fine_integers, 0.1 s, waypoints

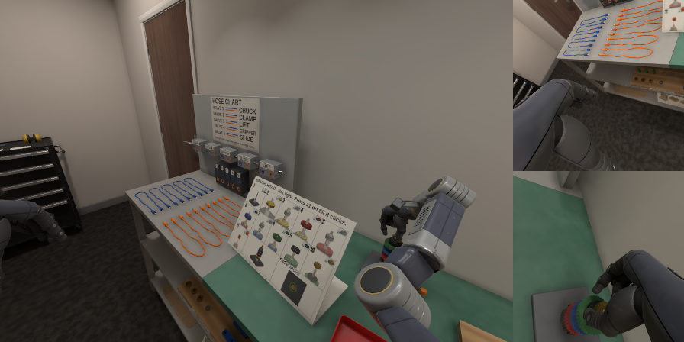R 634 -483 158, 0 0 -100, 100 2 0, 13, tips 16 26 124, 17 63 124, 7 44 63, -10 41 57, -22 42 51. L 427 343 332, 0 0 -100, -100 0 0, 96, tips 15 12 123, 21 -106 124, 4 -106 125, -13 -107 122, -28 -104 102. Base. Camera 126 -6 595, 93 -9 -37, -9 -100 0
63367,-48343,15788,22039,22375,30,1276,1567,2561,12409,1679,6262,12437,670,4413,6279,-994,4129,5705,-2177,4202,5118,42736,34313,33166,22198,-22191,13,9600,1504,1201,12308,2110,-10567,12423,399,-10621,12530,-1255,-10688,12155,-2815,-10437,10222,0,0,0

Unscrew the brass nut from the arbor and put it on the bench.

63837,-49435,15705,21836,22594,41,1524,1567,2362,12409,1620,6520,12443,670,4364,6674,-995,4030,5948,-2177,4057,5314,42864,34130,33171,22205,-22203,-2,9600,1504,1201,12308,2110,-10567,12423,399,-10621,12530,-1255,-10688,12155,-2815,-10437,10222,5,-16,-1
